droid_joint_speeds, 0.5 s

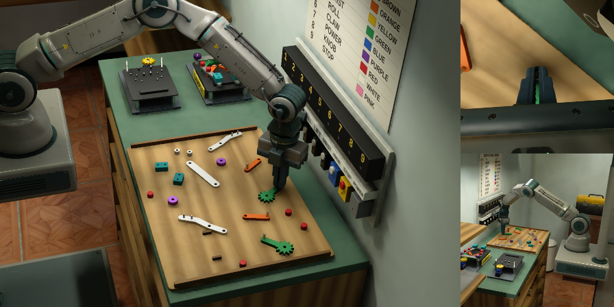R joints 5 59 -32 74 33 56 -86, 638 -248 30, 1 0 -100, 68 -73 1, 5. Torso joints 480. Base. Camera 127 -1375 1038, 26 76 -60, 95 -30 3

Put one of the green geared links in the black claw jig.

[-0.08, -0.11, -0.04, 0.10, -0.02, 0.02, 0.11, 1.00, 0.000, 0.000, 0.000, 0.000]
